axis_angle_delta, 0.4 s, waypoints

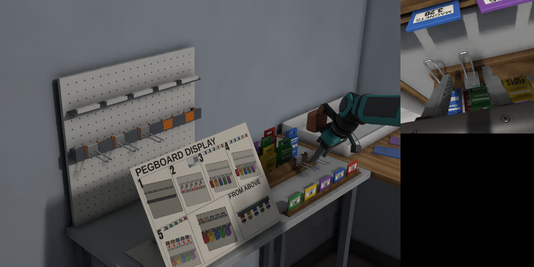R 662 -194 905, 48 8 -87, -16 99 0, 44. Camera -416 1041 1672, 75 -53 -40, -57 -82 0

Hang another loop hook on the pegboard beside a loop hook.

position: 2.9 0.4 -5.2; rotation: 0.25 -0.97 0.04 0.4
